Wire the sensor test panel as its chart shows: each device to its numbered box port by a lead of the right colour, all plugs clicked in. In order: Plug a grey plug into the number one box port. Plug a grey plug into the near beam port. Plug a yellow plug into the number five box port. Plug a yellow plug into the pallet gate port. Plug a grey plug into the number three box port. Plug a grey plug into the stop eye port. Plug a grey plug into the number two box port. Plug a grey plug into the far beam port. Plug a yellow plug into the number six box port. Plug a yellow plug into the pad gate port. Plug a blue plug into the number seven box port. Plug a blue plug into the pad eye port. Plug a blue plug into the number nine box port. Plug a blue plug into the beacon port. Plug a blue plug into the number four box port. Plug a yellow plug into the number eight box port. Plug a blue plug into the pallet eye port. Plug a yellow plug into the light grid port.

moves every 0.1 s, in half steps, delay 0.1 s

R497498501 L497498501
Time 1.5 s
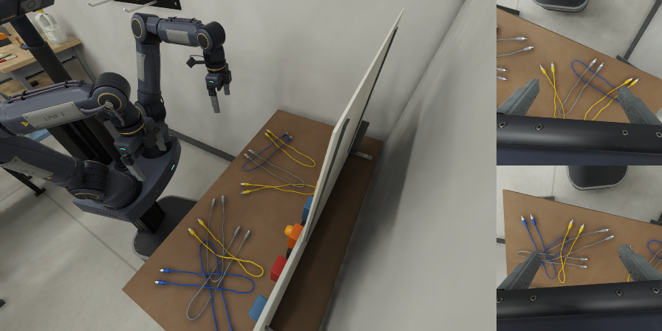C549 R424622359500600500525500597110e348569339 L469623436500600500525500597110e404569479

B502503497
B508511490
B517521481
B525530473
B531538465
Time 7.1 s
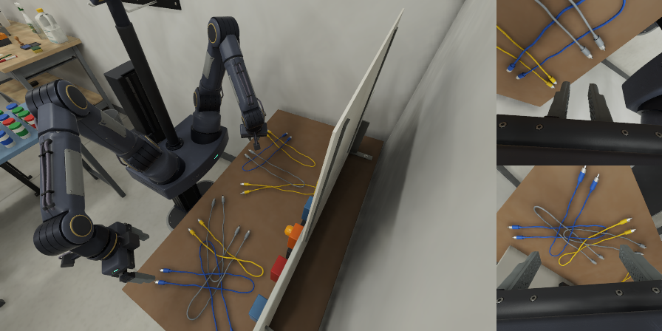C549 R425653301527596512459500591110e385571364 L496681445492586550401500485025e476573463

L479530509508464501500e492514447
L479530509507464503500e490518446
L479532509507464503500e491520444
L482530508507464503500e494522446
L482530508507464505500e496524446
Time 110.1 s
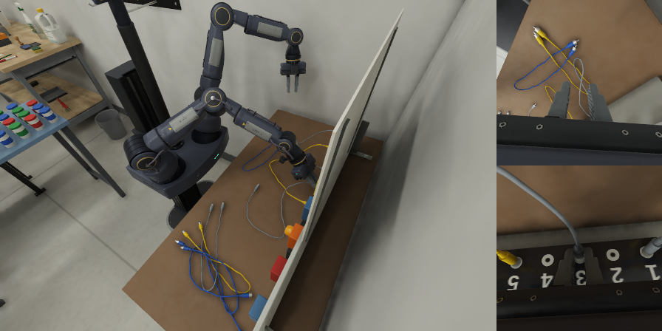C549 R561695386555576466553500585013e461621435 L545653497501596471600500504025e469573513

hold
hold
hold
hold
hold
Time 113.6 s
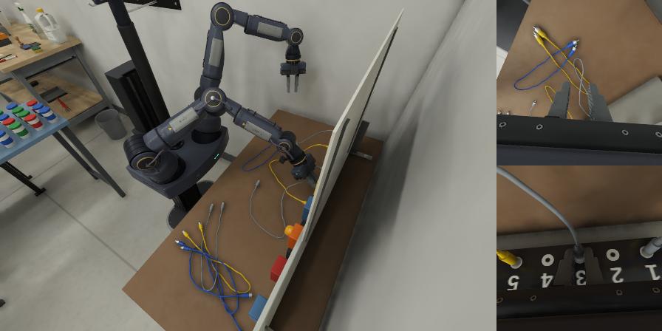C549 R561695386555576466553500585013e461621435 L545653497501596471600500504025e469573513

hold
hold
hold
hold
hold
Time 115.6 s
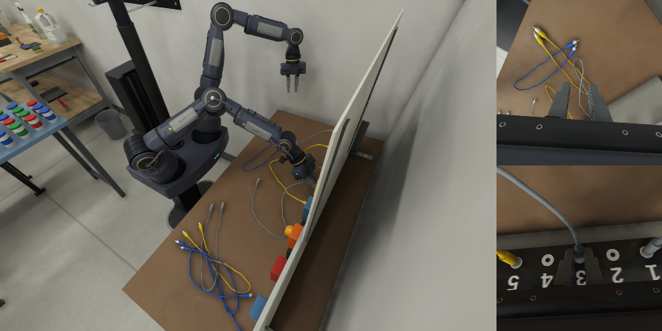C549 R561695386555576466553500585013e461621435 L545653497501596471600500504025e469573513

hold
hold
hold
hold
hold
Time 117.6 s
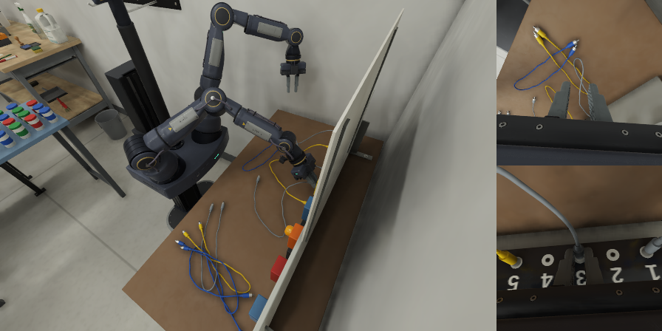C549 R561695386555576466553500585013e461621435 L545653497501596471600500504025e469573513

hold
hold
hold
hold
hold
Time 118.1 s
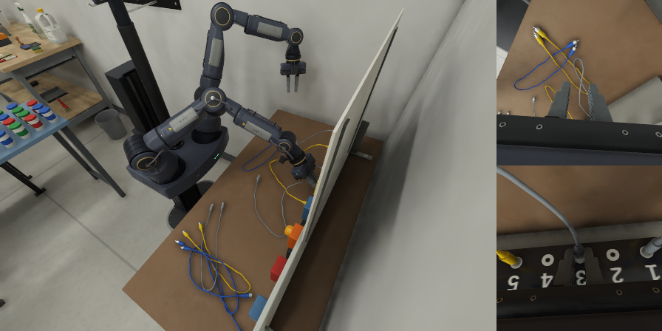C549 R561695386555576466553500585013e461621435 L545653497501596471600500504025e469573513

hold
hold
hold
hold
hold
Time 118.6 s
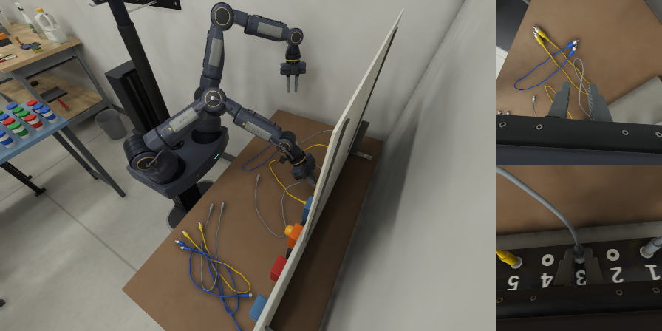C549 R561695386555576466553500585013e461621435 L545653497501596471600500504025e469573513

hold
hold
hold
hold
hold
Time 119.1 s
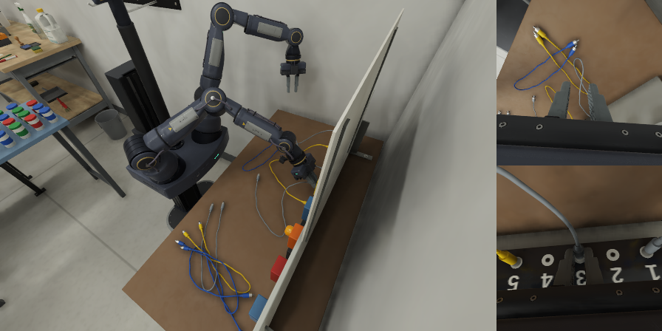C549 R561695386555576466553500585013e461621435 L545653497501596471600500504025e469573513

hold
hold
hold
hold
hold
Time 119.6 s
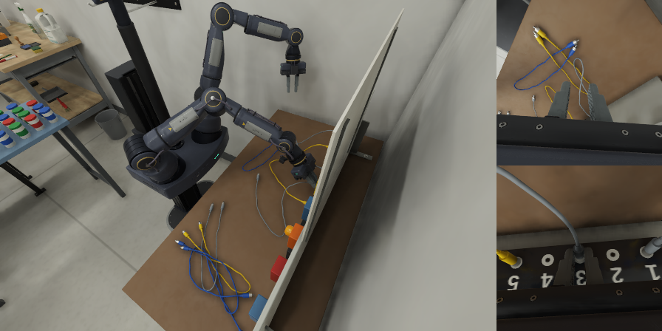C549 R561695386555576466553500585013e461621435 L545653497501596471600500504025e469573513

hold
hold
hold
hold
hold
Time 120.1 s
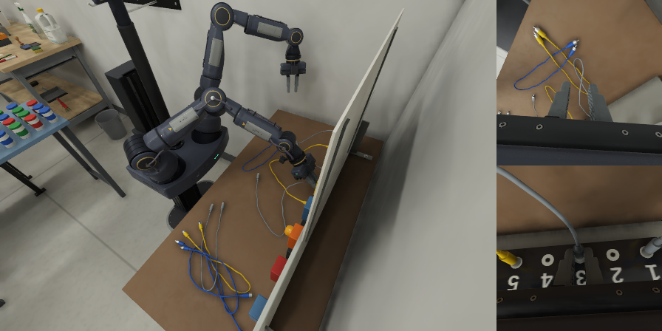C549 R561695386555576466553500585013e461621435 L545653497501596471600500504025e469573513

hold
R493498501499500502512
hold
hold
hold
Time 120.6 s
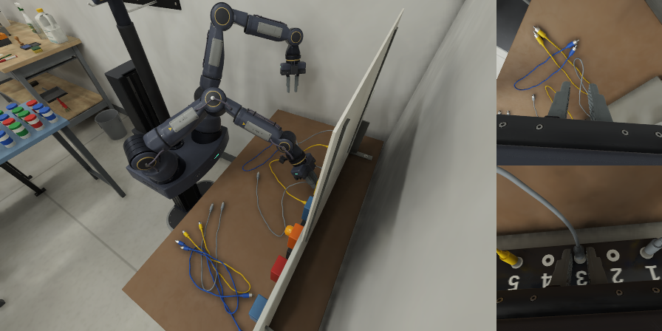C549 R561695387555576465553500585025e461621435 L545653497501596471600500504025e469573513

R495494502 L496500494500498500500
R486484507 L492504484497490501500
R469468517 L486508470496482500500
R449452529e456458538 L479514461496476498500
R432442533e441444543 L476516453496470498500
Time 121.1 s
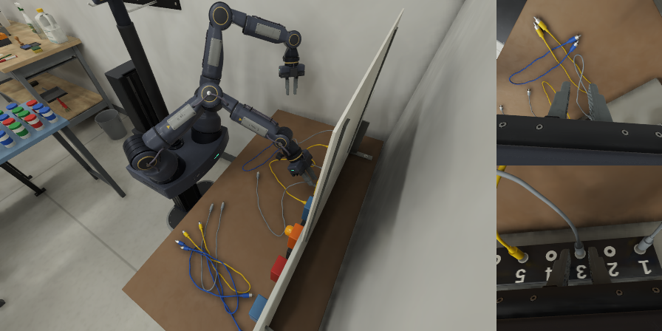C549 R555689391555576466553500585025e455615440 L543655491505595469599500517025e466572512

R423438524502498501500e437430528 L476518449496466498500
R420444504503494503500e440420503 L476518443494464498500
R420458473502488505500e449410466 L476520443494464498500
R419472451503484508500e457404430 L475520444494464498500
R416480437503482508500e459404405 L474520442494462498500
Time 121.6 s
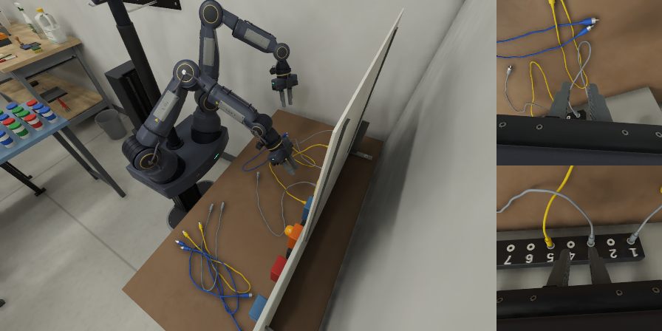C549 R533676389555579472546500589025e440591436 L537661476517593468587500549025e459569509

R416480435503480508500e457414394 L474520442495462496500
R420482437503480508500e454428392 L475520446495464496500
R420482437503482508500e449442394 L475520446495464496500
R422482437503482508500e447454404 L476520449497464497500
R422482437501482507500e444462412 L478520450497464497500
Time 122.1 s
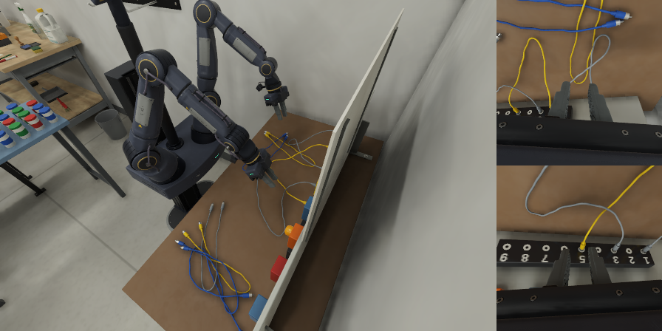C549 R509671369553583486526500596025e426572406 L530668460532591474563500578025e457568508

R430484445501484507500e446474426 L479518452496468494500
R436486450501486507500 L479516457495470496500
R437486448501486507500 L480516459497470497500
R436486450501486507500 L480516459499470497500
R435486449501486507500 L481516457498468495500
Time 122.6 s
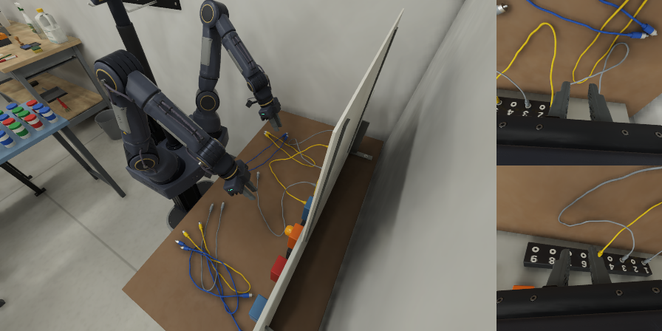C549 R492667355550587494512500599025e410567388 L525673448541589483539500592025e465571509

R429484442501484507500 L478518454498464495500
R420482437499482508500 L476520449499462493500e589528472
R421482435499482508500 L477520447499462493500e595534455
R422482437501482509500 L476520449497462492500e589534437
R419480434501480509500 L474522448499462493500
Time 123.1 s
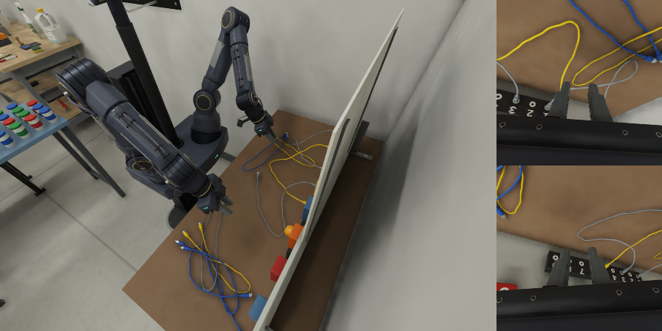C549 R471662338544590503495500600025e394566377 L519679434551586498505500600025e488578498

R418482436499480508500 L475522451500462494500
R416482435499482508500 L473522450500462494500
R418480436499482508500 L473520450500462494500
R419480434498482510500 L473522450500462494500
R423482436498482510500e516502492 L472522452500464494500
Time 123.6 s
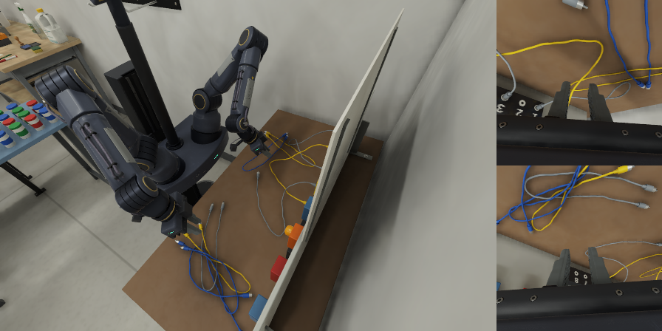C549 R448657320535593509477500597025e387567373 L512685419553583518469500595025e501588471

R421482435497480507500e526504489 L471522451500464494500
R422482437497480507500 L472520452502464494500
R428482444497484507500 L472520452502464494500
R437486452498486506500 L470522453502464496500e492546419
R451488462498488506500 L469522450503462497500e490550420
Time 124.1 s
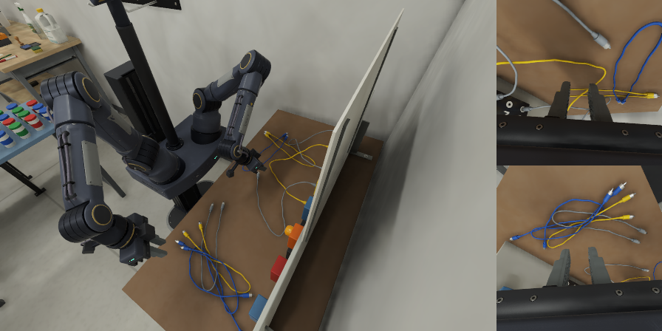C549 R430653305529595512462500593025e393569368 L504691407548580536440500580025e501600446

R467492475498492504500 L472522454504464495500e485548427
R481494488499496502500 L473524456504466495500e474540431
L475524461502470496500e464528440
L482526471501480498500e473524454
L491526485500490500500
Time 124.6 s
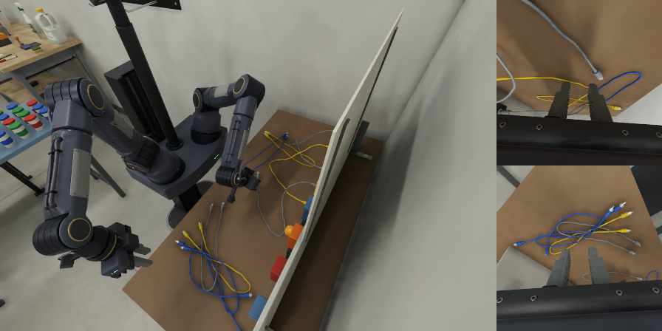C549 R425652301527596512459500591025e395570366 L497698394537577552419500559025e494610428

L497516497
hold
hold
L499498502500500500500
hold
R500498504
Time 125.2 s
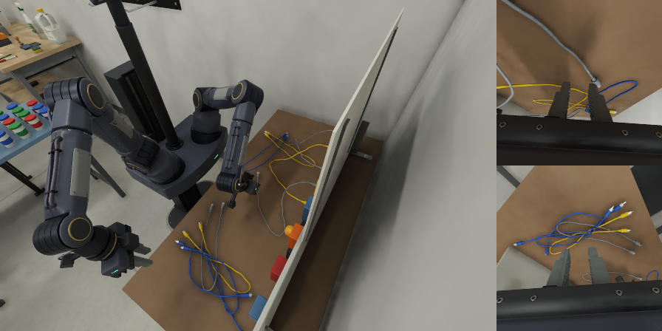C549 R425652301527596512459500591025e395570366 L497700394537577552419500558025e494611427

R501496507
hold
hold
hold
L500498511500494500500
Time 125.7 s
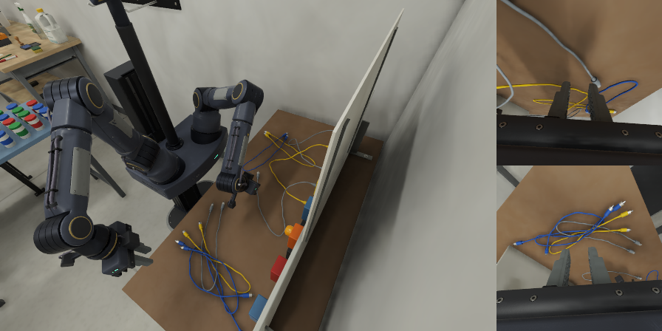C549 R426652302527596512459500591025e394569367 L497700394537577552419500558025e494611427

L502496520500488500500e496488505
L504494532499480497500e492478510
L504492538499474497500e495474513
L505492545500470500500e496474516
L506492548500468500500e497474518
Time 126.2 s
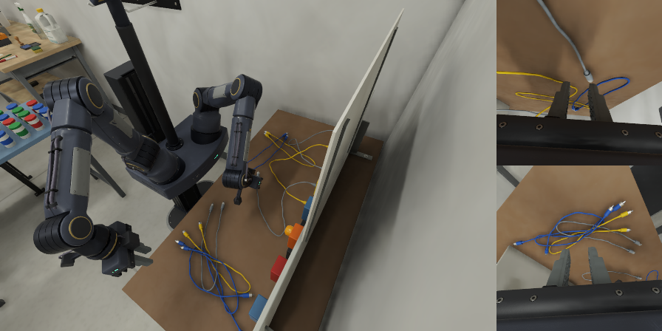C549 R426652302527596512459500591025e394570367 L498698403526577558408501540025e493605430

L506492548500468500500e499476519
L506492548500468500500e499476519
L505496545502470501500e498480516
L504500538500472500500e494484510
L502508527500480500500e493492501
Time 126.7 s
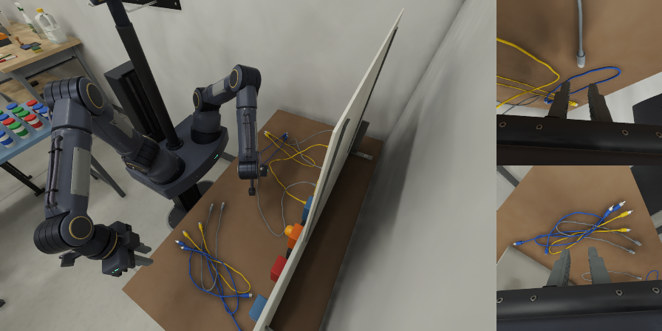C549 R426652302527596512459500591025e394570367 L500698415507577564401501510025e492599435

L502516516500492500500e494502493
hold
L498502504500498500500
hold
hold
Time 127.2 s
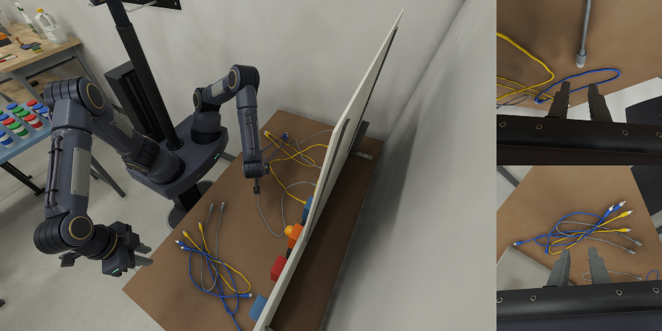C549 R426652302527596512459500591025e394570367 L500700416505577564400500507025e491599434

L501518503
L500536500
L499544502e499526476
L499542502e497522477
L499532502
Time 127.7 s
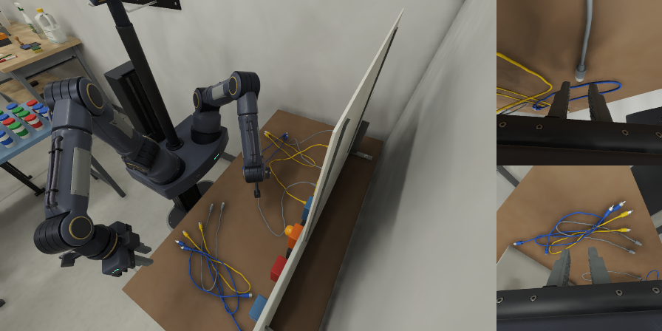C549 R426652301527596512459500591025e394570367 L500709416505576564400500507025e491604430

L499520502
L499512502e496508490
L499506502e489502489
hold
L499500502
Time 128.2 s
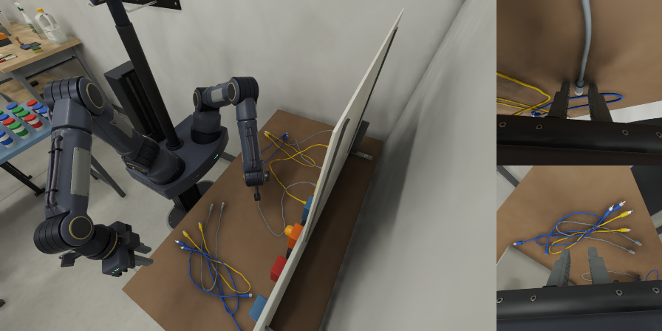C549 R426652302527596512459500591025e394570367 L500712416505577564400500507025e490606427

hold
L501500503500502500475
hold
L499498502
hold
hold
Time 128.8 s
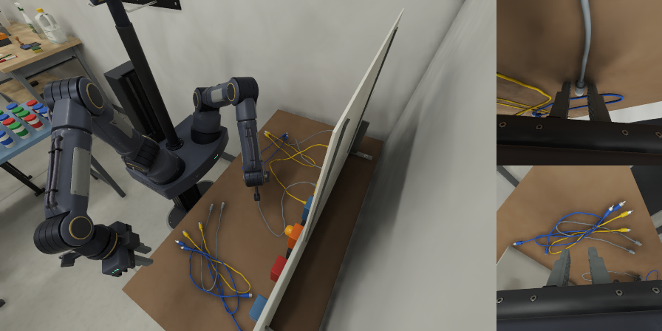C549 R426652302527596512459500591025e394570367 L500712416506576564400500508013e490606427

hold
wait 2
L499480502e487486501
L500458504e472466504
L511434509500506500500e456448508
L524424516500516500500e446440515
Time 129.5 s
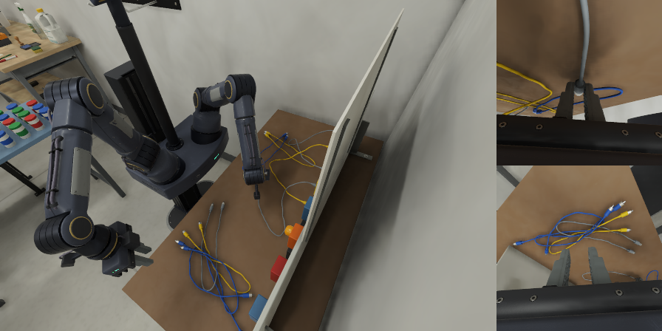C549 R426652302527596512459500591025e394569367 L502704417507577564401500510013e484599428

L539436525500526500500e464450524
L552460532502532501500
L559470535502536501500
L561472536500538500500
L557472534500538500500
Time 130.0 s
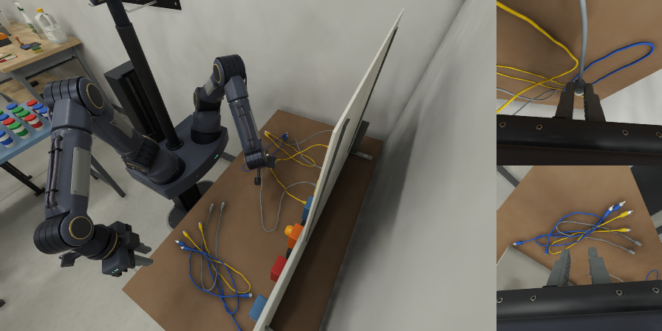C549 R426652302527596512459500591025e394570367 L516692424525577559408499539013e480588437

L557474534500538500500
L558474533499536497500
L558472533499536497500
L556474532500536500500
L556474532500538500500
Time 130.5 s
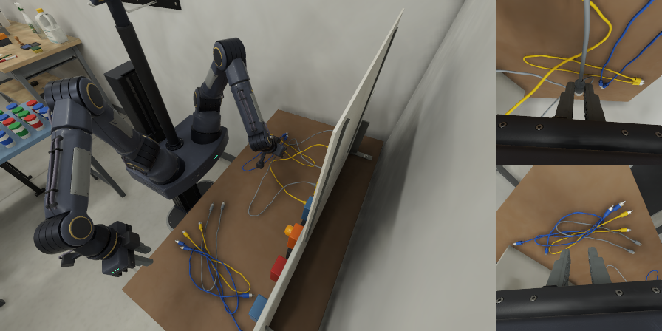C549 R426652302527596512459500591025e394570367 L530685432543577548425500566013e480580450

L556472532500538500500
L554474531500536500500
L555474534500536500500
L554474531500536500500
L554472531498536499500
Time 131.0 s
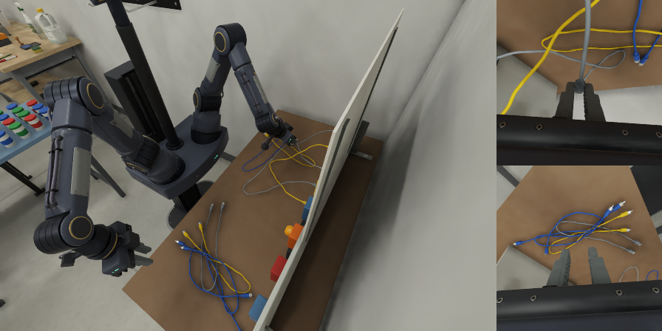C549 R426652302527596512459500591025e394570367 L547678441558577528457499590013e481575466

L554474531498536499500
L552474530500536500500
L552474530501538498500
L552476530499538497500
L552480530500536500500
